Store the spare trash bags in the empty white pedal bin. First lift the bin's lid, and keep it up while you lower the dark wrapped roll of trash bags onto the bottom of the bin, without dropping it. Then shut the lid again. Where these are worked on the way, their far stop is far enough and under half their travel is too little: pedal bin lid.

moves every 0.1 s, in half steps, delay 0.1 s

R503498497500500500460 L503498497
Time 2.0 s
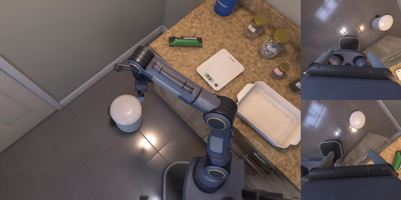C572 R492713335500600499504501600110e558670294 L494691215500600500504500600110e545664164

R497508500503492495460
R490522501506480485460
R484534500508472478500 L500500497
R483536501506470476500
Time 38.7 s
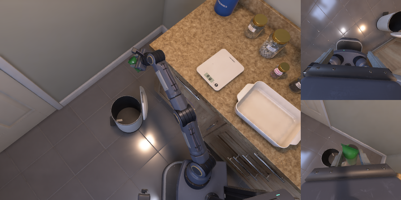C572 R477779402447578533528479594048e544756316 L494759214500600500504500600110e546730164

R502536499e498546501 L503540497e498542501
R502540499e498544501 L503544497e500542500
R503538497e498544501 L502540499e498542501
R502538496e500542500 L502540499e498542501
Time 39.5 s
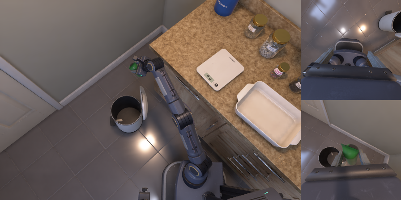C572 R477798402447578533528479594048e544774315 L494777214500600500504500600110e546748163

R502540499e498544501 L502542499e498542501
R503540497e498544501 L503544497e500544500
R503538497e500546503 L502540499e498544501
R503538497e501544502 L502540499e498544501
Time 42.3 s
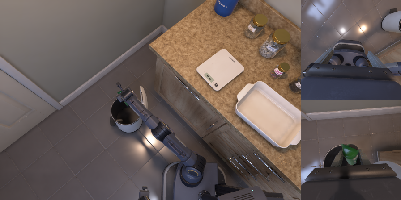C572 R452874386475589537575493566048e518813306 L494801214500600500504500600110e545774164

R499582483499522498500
R502564490500518500500
R502534493500512500500
hold
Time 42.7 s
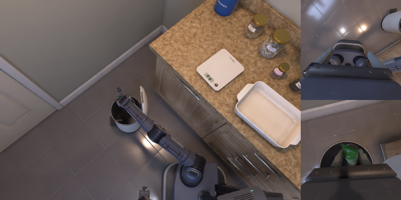C572 R452893383484590539586493551048e512820303 L494801215500600500504500600110e545774164

R502496499
hold
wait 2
R500494500
hold
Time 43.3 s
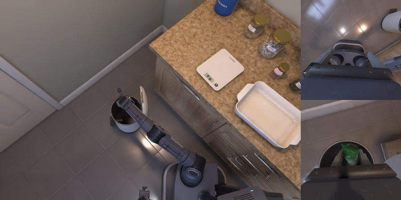C572 R452894383485591539586493550048e512821303 L494801215500600500504500600110e545774164

hold
hold
R498532491503506500500
R494568487506512500500
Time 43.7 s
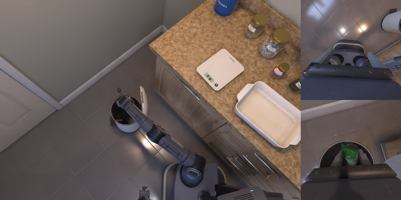C572 R452894383485590540586493550048e512821303 L494801215500600500504500600110e545774164

R494588484508516501500
R495582488510516502500
R500580494510514502500
R510584502508514504500e474560485
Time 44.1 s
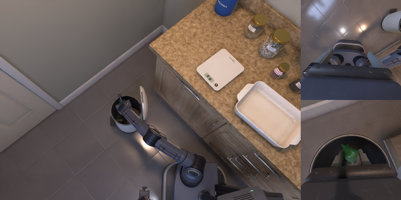C572 R450912380488588546591491540048e506829300 L494801215500600500504500600110e545774164

R519584507507514505500
R523582512508514506500
R520580517508514509500
R515576521509512511500
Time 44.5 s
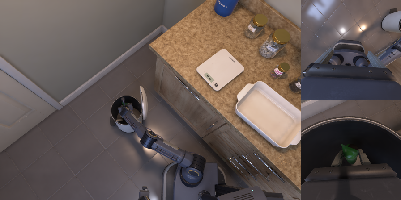C572 R454931383490585552595493529048e501841298 L494801215500600500504500600110e545774164

R508564519509508511500
R502554514508504509500
R496538511505500509500
R499530508504500507500
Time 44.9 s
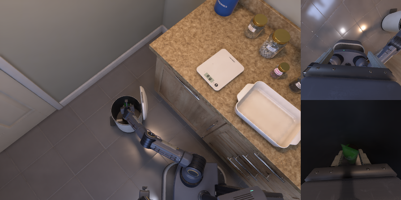C572 R455944386487581557597498524048e501854299 L494801215500600500504500600110e545774164

R498524507502500506500
R500520506501500504500
R501510504
R501502504
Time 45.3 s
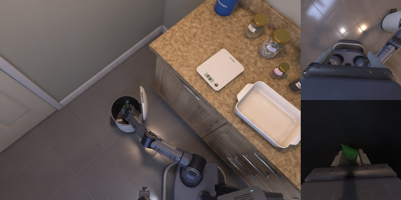C572 R455950387484580558597502525048e502860300 L494801214500600500504500600110e545774164

L502500499
hold
R501504504501500502522
hold
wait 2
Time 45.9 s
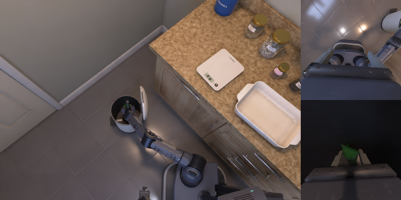C572 R454950388483579559597502524048e502860300 L495801214500600500504500600110e545774164

hold
hold
R502496499
L502498499
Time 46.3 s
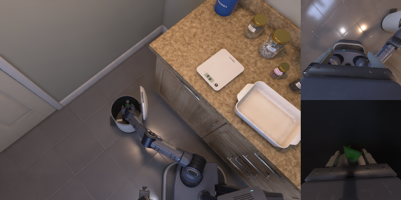C572 R455951388483579559597502524070e502861301 L494801215500600500505500600110e545774164

hold
hold
hold
R502472493499500496500
R503444487497500490500
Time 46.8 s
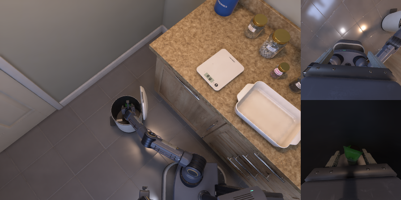C572 R455951388483579559597502524070e502861301 L494801215500600500504500600110e545774165

R500414482493496485500
R501402476489492483500
R487394475488488486500
R477392475491484489500
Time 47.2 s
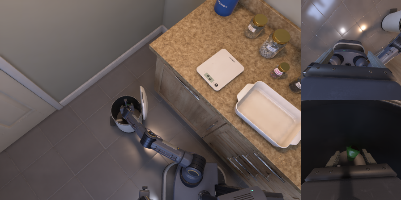C572 R455936385489583554596495527070e501847299 L494801215500600500504500600110e545774165

R477390482491482492500
R485388489489482493500
R499382493493486495500
R509382489499494496500
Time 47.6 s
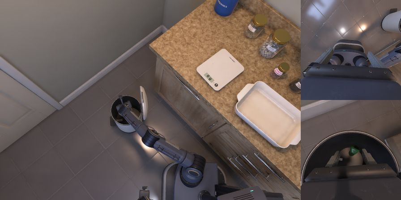C572 R451913381488588547591491540070e505831299 L494801215500600500504500600110e545774165

R516386482509502498500
R519388476516508500500
R521386475518508500500
R522384476516508500500e514438439
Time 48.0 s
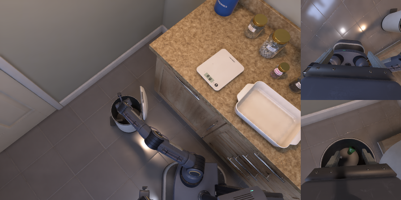C572 R453889377489586551591488540070e509814292 L494801215500600500504500600110e545774165

R525390477516506500500
R528388474517506501500
R533390477518506503500
R540390479517506504500
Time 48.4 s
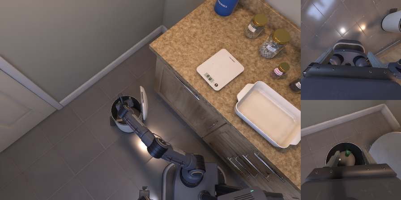C572 R458866372491579561593484534070e513801279 L494801215500600500504500600110e545774165

R547394479517506504500
R553400479518508503500
R566410479515508503500
R581422482513510503500
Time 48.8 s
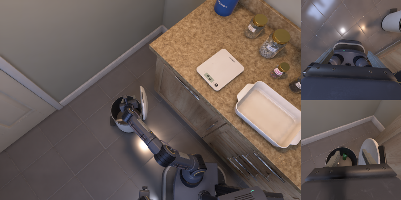C572 R466846368491571570594483529070e523789268 L494801215500600500504500600110e545774165

R600442482508512504500
R602466482504514505500
R569484489
R527494495
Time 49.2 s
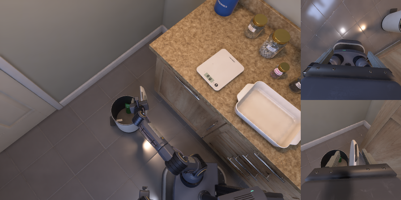C572 R487832364495565575597485519070e536780259 L494801215500600500504500600110e545774165

L500500497
hold
R500500500500502500493
R500510506500504500500
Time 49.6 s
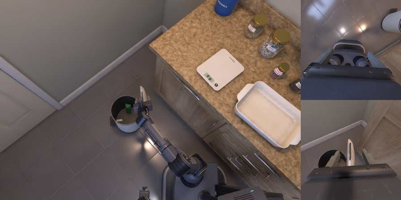C572 R490831363496565576597485518070e538779257 L494801214500600500504500600110e545774164

R499520514502508499500
R501526517502510499493
R503526516500510500500
R503526516501508502493
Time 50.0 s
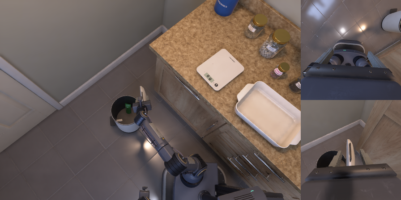C572 R490835366501565576598484513057e533781258 L494801214500600500504500600110e545774164

R496524517503508500500
R475514508508504494493
R453504500514498486500
R434502493522494479493
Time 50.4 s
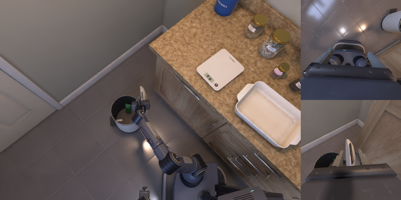C572 R489840369505564577598484507043e526786259 L494801214500600500504500600110e545774164

R425504492525492477500
R421510490525490474493
R419518490527488473500
R423524489525488474495
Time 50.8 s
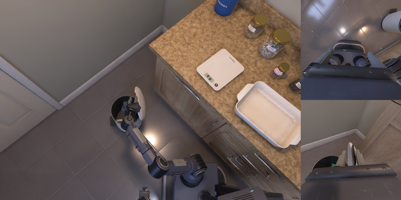C572 R473842368511548587593465508029e512800255 L494801214500600500504500600110e545774164

R426528489525488474500
R430536491522486474500
R433534491521484472500
R435538492521484472500
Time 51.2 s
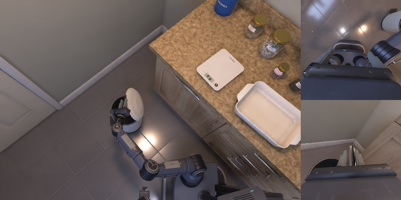C572 R457848366510530595583445508024e501817252 L494801214500600500504500600110e545774164

R438544492521484472500
R442548494521482472500
R445550494518482472500
R445556494517482470500
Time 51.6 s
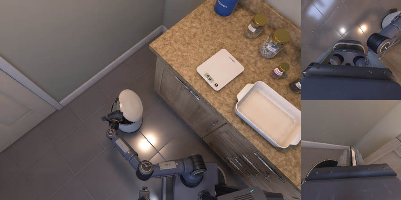C572 R444857364504514599569428508024e495833251 L494801214500600500504500600110e545774164

R448558494514482470500
R451568494510486468500
R455574493507492465500
R458582493505496462500
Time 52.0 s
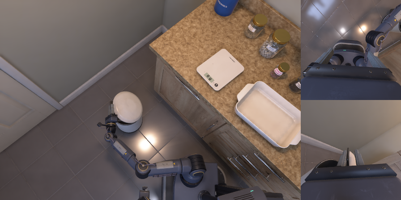C572 R432871363494505600550414507024e492848254 L494801214500600500504500600110e545774164

R462586495503496463500
R469586497503494463500
R476582496503492463500
R483572496503494469500
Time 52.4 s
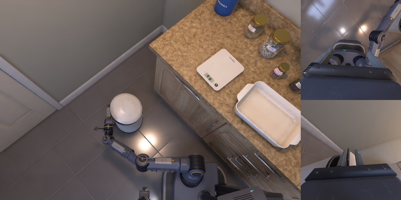C572 R424889362492504600524403506024e492862265 L494801214500600500504500600110e545774164

R492560496502494475500
R496546498502496480500
R499536498501496486500
R500518500502498493500
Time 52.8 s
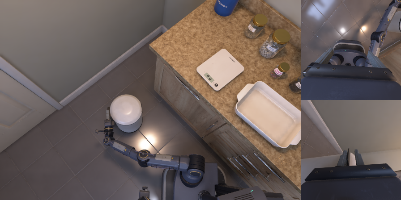C572 R422903362489504599504400505024e494873272 L494801214500600500504500600110e545774164

hold
hold
R502496499
R502496493500500500540
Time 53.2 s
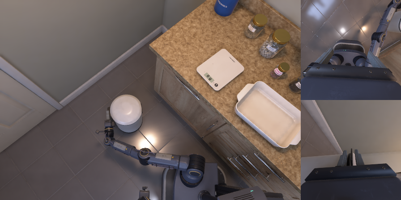C572 R421906362488504599501400504024e495875274 L494801214500600500504500600110e545774164

R504496468500500500540
R507494440500500500540
R509490424500500500540e493478401
R513484422
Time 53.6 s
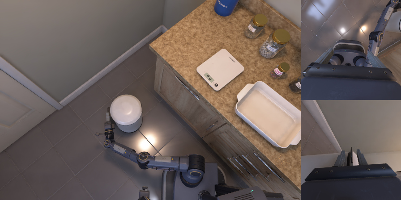C572 R422905356488504599501400504044e494872265 L494801214500600500504500600110e545774164

R513474422
R512466424
R512462424
R513464432
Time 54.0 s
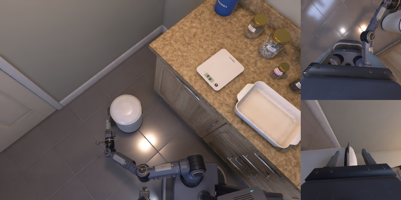C572 R424901339487504599501400504069e494866245 L494801214500600500505500600110e545774164

R508476457
R504492486
R502498499
hold
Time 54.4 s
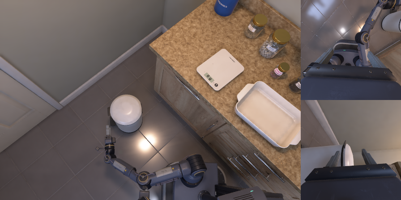C572 R426896330488504599501400504069e495862236 L494801214500600500504500600110e545774164

hold
hold
hold
hold
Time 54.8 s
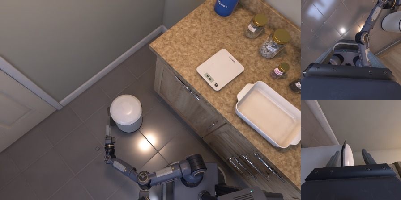C572 R426896330488504599501400504069e495862236 L494801214500600500504500600110e545774164

hold
hold
hold
hold
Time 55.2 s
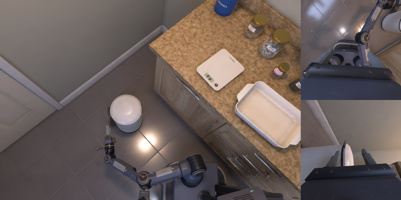C572 R426896330488504599501400504069e495862236 L494801214500600500504500600110e545774164

done
